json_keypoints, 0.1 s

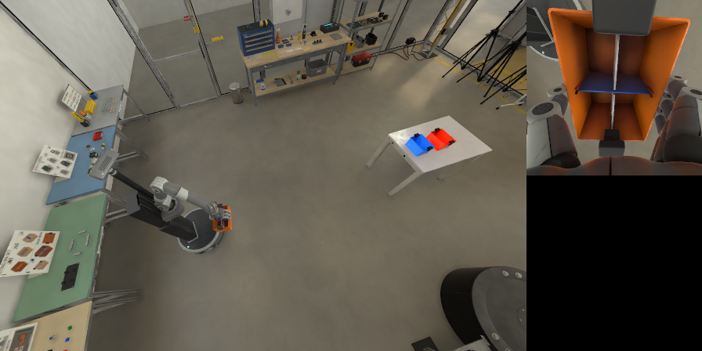R 449 -342 1018, 1 0 -100, 94 -35 0, 138, tips 0 -81 176, 30 80 178, 0 80 178, -30 80 178. Base. Camera 695 -1020 2584, 17 48 -86, 88 -47 -9
{"arm": {"points": [447.9, -342.7, 1138.2, 374.7, -315.1, 1017.9, 522.6, -369.6, 1018.5], "thumb": [0.0, -81.0, 176.4], "index": [30.3, 80.3, 178.3], "middle": [0.0, 79.9, 178.1], "ring": [-30.3, 79.9, 178.3]}, "base": [0.0, 0.0, 0.000]}

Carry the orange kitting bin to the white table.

{"arm": {"points": [447.9, -342.6, 1139.4, 381.7, -317.7, 1019.1, 515.5, -367.0, 1019.8], "thumb": [0.0, -51.4, 180.7], "index": [30.3, 61.8, 182.1], "middle": [0.0, 57.0, 181.9], "ring": [-30.3, 62.8, 181.4]}, "base": [66.6, 0.0, 0.000]}
